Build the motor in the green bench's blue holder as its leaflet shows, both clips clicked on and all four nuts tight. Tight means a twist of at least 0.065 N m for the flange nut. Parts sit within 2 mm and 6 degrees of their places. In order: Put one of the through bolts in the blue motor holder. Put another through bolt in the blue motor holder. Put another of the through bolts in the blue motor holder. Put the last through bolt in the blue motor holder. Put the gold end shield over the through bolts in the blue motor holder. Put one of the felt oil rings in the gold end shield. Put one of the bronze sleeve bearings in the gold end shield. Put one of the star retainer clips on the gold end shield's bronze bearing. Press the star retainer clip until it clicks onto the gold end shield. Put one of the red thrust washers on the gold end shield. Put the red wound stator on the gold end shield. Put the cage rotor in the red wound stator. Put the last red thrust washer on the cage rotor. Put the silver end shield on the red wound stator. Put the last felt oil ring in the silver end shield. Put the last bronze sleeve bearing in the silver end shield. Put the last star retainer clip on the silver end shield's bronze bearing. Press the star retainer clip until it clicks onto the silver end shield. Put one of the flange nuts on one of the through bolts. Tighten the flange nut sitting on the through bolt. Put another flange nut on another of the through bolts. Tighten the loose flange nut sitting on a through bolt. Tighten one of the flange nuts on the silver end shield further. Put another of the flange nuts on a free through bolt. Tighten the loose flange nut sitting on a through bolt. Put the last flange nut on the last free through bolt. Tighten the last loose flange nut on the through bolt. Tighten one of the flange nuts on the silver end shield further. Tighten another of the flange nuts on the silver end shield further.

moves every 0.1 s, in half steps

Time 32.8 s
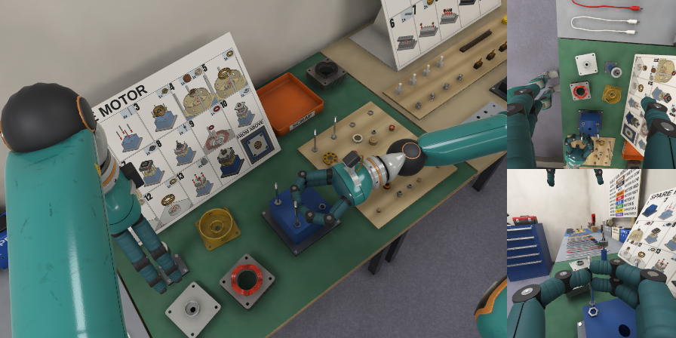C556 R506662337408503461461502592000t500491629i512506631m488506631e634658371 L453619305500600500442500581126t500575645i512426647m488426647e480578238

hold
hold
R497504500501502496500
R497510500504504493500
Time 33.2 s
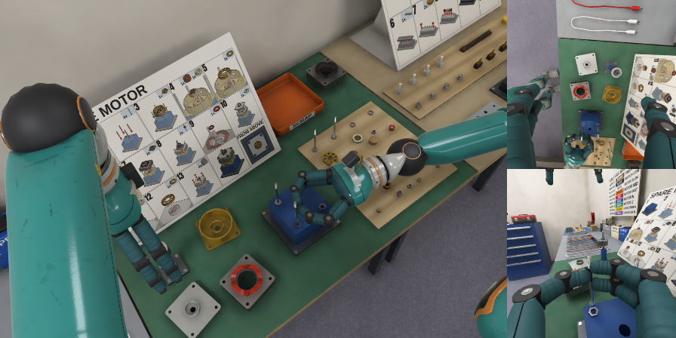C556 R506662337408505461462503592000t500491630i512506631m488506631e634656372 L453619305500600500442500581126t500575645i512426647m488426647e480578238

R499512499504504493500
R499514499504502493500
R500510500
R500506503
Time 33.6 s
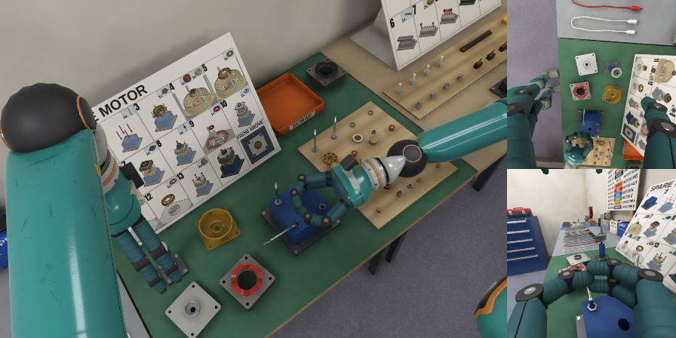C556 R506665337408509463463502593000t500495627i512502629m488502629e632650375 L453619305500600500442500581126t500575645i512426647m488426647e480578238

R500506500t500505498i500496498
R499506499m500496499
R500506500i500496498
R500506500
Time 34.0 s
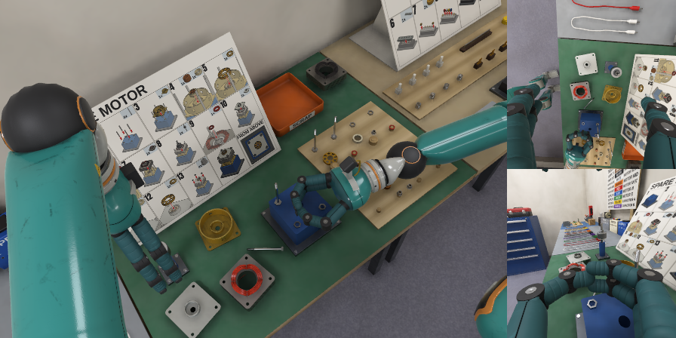C556 R506666337408510463463502593000t500495628i512502629m488502629e632652374 L453619305500600500442500581126t500575645i512426647m488426647e480578238

Rt500505497m500496498
Ri500496498
hold
Rt500504498
hold
hold
Ri500497498m500497498
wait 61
R500480494503500494500t500502498i500498499m500498499
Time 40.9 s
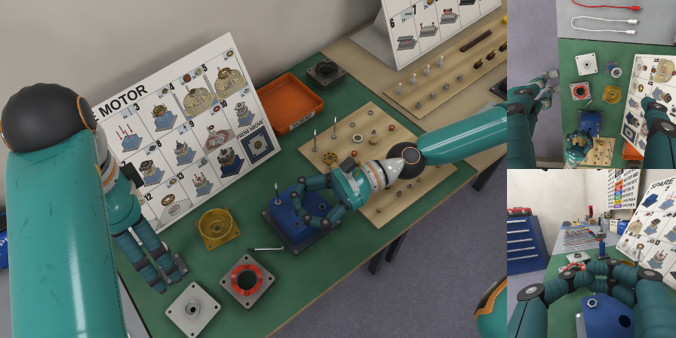C556 R506666336408510463463502593000t500495628i512502629m488502629e632652374 L453619305500600500442500581126t500575645i512426647m488426647e480578238

R499462489506498487500t500496500i500505500m500505500
R495462490510498482500t500488501i500513501m500513501
R491476495511498475500t500486503i500515501m500515501
R489482498513498474500t500490501
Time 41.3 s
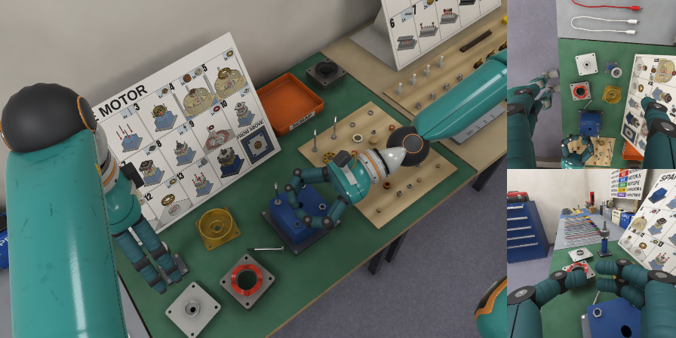C556 R504659334411526463462501592013t500484630i512514630m488514630e622623384 L453619305500600500442500581126t500575645i512426647m488426647e480578238

R487486502514496472500
R486490501515496468500
R484490499517496466500
R482490500519496466500
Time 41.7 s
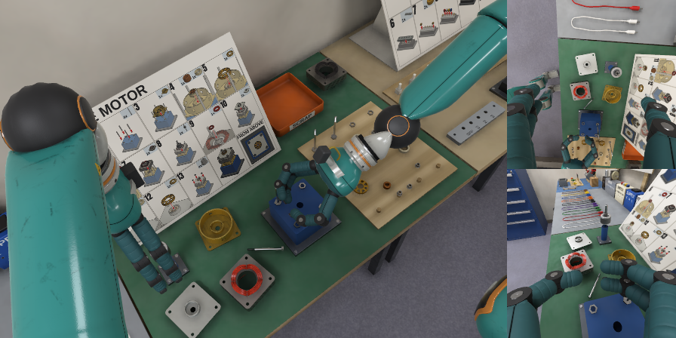C556 R502658334420549465459500591020t500481629i512518631m488518631e608594382 L453619305500600500442500581126t500575645i512426647m488426647e480578238

R479492500519496464500
R476492503520496459500
R476494500524494455500
R472500499527494452500
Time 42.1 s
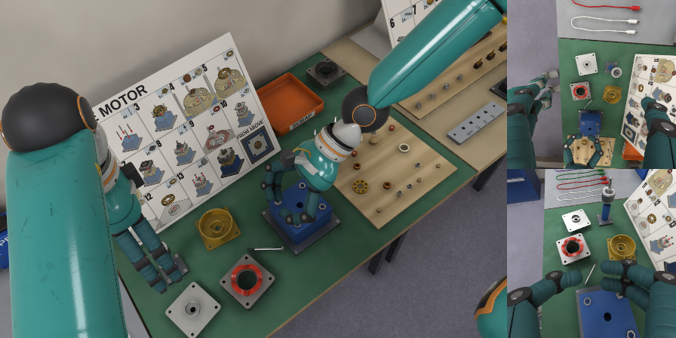C556 R497657334441576472455498589020t500481629i512518631m488518631e590568364 L453619305500600500442500581126t500575645i512426647m488426647e480578238

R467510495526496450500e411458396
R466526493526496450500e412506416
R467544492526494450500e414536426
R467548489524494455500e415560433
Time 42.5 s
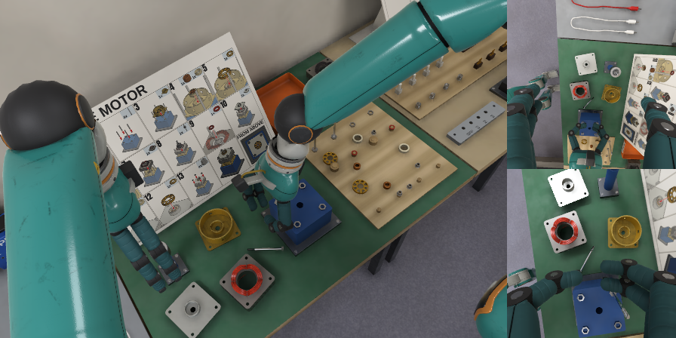C556 R491664333474595486451499587020t500481629i512518631m488518631e571566345 L453619305500600500442500581126t500575645i512426647m488426647e480577238

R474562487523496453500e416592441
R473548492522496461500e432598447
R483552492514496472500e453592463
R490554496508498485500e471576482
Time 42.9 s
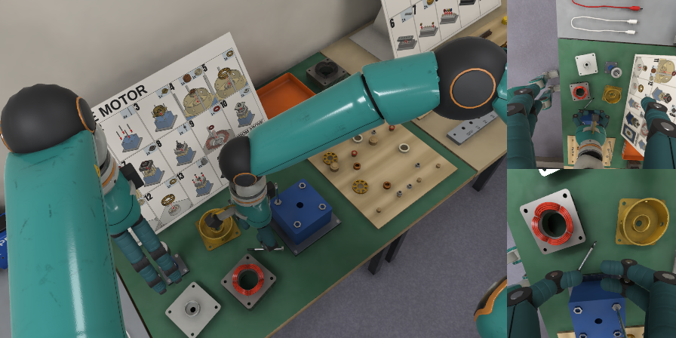C556 R487677331499600498448501585020t500481629i512518631m488518631e556587334 L453619305500600500442500581126t500575645i512426647m488426647e480578238

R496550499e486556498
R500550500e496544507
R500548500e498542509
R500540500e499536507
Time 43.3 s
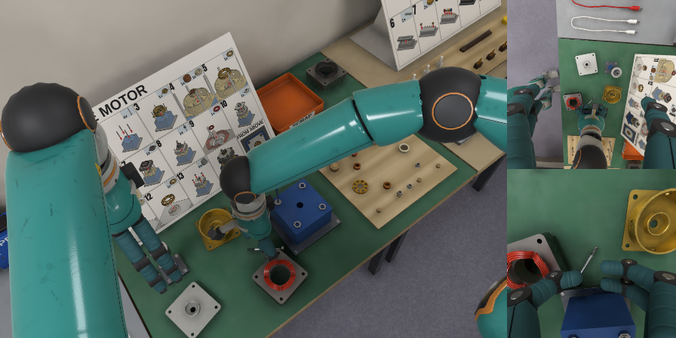C556 R487687331500600499448501585020t500481629i512518631m488518631e555598334 L453619305500600500442500581126t500575645i512426647m488426647e480578238

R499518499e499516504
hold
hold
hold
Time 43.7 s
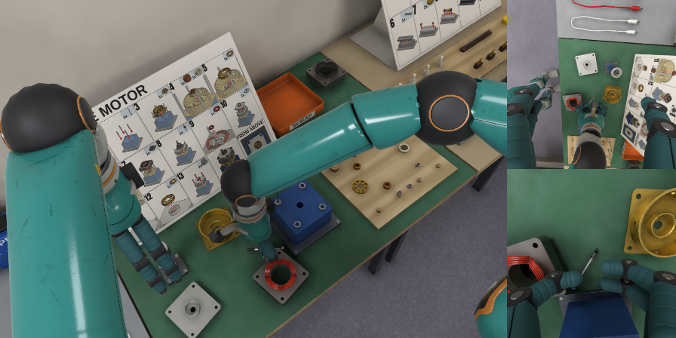C556 R486688331500600500448500585020t500481629i512518631m488518631e555600335 L453619305500600500442500581126t500575645i512426647m488426647e480578238

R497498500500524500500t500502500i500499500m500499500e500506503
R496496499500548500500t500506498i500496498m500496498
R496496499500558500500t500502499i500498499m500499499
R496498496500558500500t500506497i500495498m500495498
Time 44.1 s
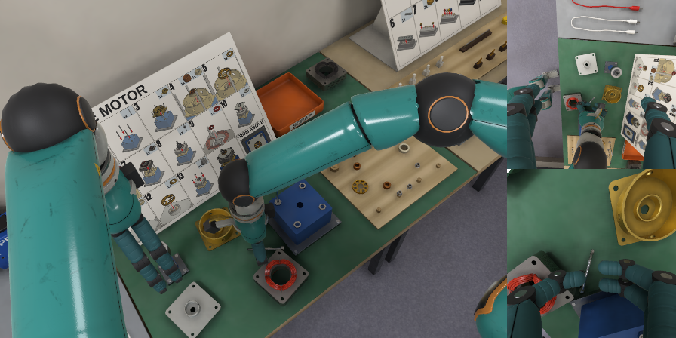C556 R486687331500600500480500598014t500485628i512516629m488516629e554600335 L453619305500600500442500581126t500575645i512426647m488426647e480578238

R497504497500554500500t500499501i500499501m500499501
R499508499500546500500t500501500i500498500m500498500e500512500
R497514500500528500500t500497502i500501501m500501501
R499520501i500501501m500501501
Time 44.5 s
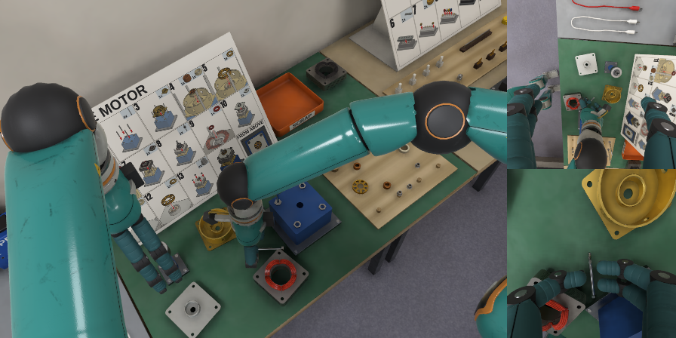C556 R485690330500600500507500600012t500485628i512514630m488514630e554603334 L453619305500600500442500581126t500575645i512426647m488426647e480578238

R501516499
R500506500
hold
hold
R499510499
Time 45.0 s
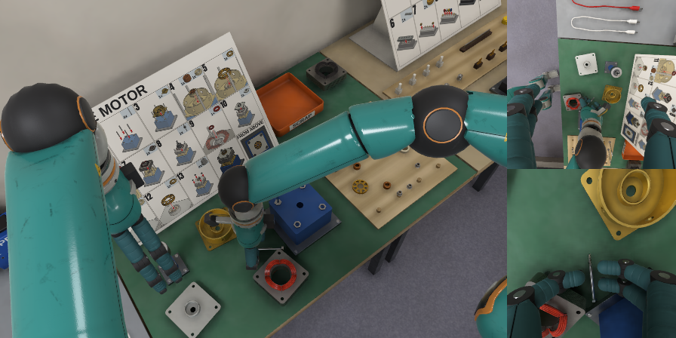C556 R485691330500600500507500600014t500484629i512515631m488515631e554605334 L453619305500600500442500581126t500575645i512426647m488426647e480578238

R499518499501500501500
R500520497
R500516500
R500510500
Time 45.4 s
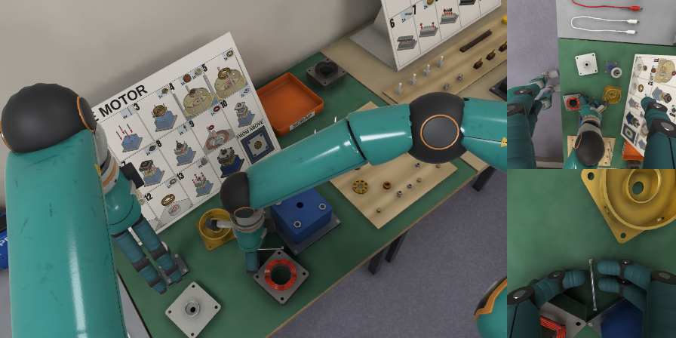C556 R485695330500600501507499600014t500484629i512515631m488515631e554607333 L453619305500600500442500581126t500575645i512426647m488426647e480578238

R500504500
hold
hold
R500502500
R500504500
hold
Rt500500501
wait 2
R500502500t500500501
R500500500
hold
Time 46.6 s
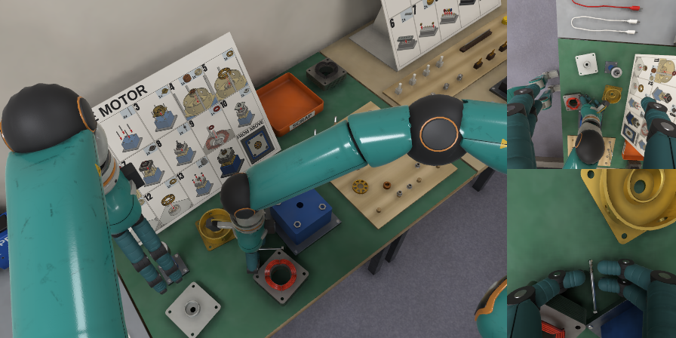C556 R485696330500600500507500600014t500484629i512515631m488515631e554608333 L453619305500600500442500581126t500575645i512426647m488426647e480578238

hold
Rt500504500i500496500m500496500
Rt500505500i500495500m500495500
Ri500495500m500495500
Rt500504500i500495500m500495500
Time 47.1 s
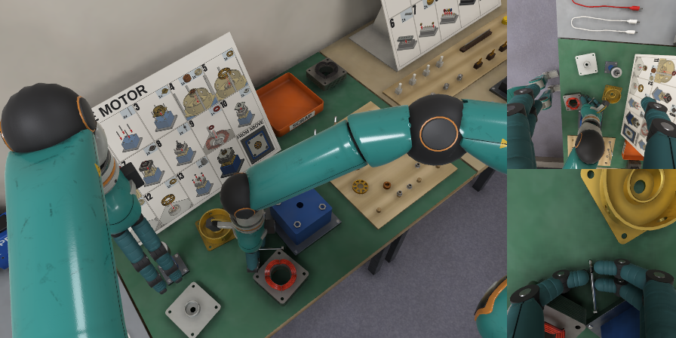C556 R485696330500600501507500600004t500489629i512510631m488511631e554608333 L453619305500600500442500581126t500575645i512426647m488426647e480578238

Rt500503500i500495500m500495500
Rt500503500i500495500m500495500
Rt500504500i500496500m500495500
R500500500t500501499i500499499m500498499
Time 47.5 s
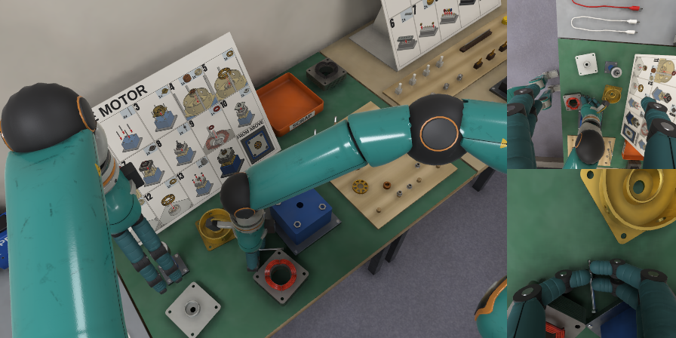C556 R485695330500600501507499600000t500491630i512507631m488507631e554608333 L453619305500600500442500581126t500575645i512426647m488426647e480578238

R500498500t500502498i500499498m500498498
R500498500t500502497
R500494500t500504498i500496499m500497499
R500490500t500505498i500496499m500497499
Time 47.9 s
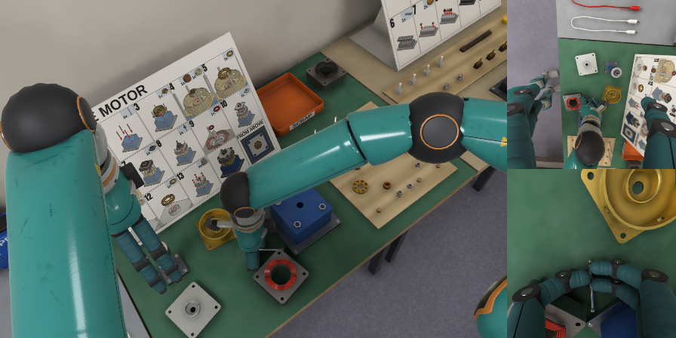C556 R485694330500600501507499600000t500491629i512506631m488507631e554607333 L453619305500600500442500581126t500575645i512426647m488426647e480578238

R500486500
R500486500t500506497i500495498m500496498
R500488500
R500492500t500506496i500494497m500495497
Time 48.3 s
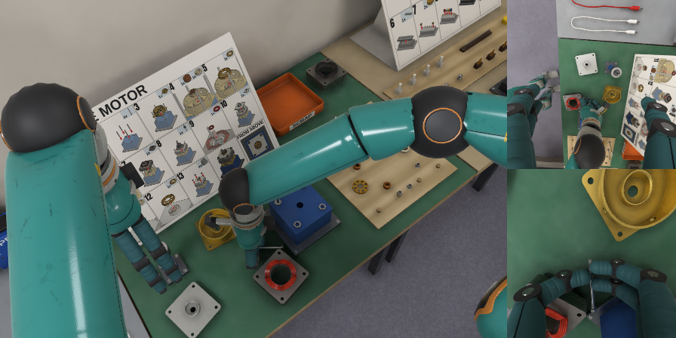C556 R485692330500600501507499600000t500491630i512506631m488507631e554605334 L453619305500600500442500581126t500575645i512426647m488426647e480578238

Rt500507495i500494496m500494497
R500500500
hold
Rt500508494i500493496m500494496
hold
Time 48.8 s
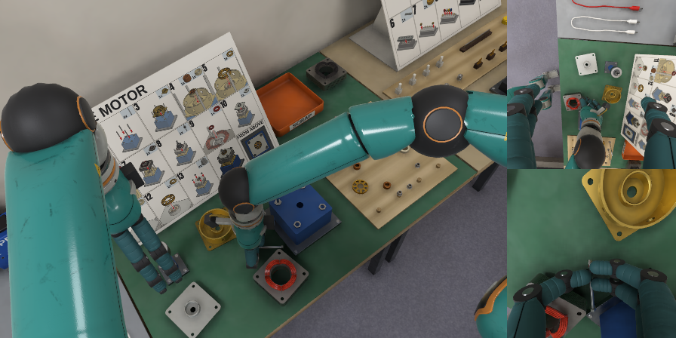C556 R485691330500600501507499600000t500491630i512506631m488506631e554605334 L453619305500600500442500581126t500575645i512426647m488426647e480578238

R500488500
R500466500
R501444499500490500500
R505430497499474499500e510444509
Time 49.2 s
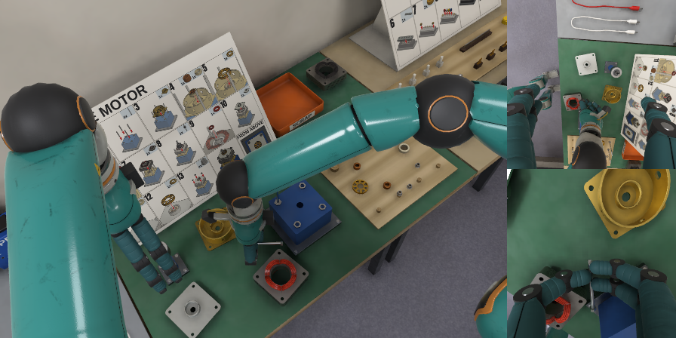C556 R485685330500600501504499600000t500491630i512506631m488506631e555600335 L453619305500600500442500581126t500575645i512426647m488426647e480578238

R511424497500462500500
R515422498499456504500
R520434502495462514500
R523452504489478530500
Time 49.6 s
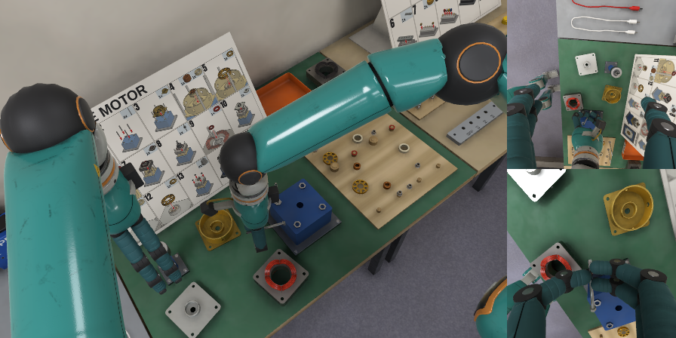C556 R488669330494600499475500597000t500491630i512506631m488506631e561585341 L453619305500600500442500581126t500575645i512426647m488426647e480578238

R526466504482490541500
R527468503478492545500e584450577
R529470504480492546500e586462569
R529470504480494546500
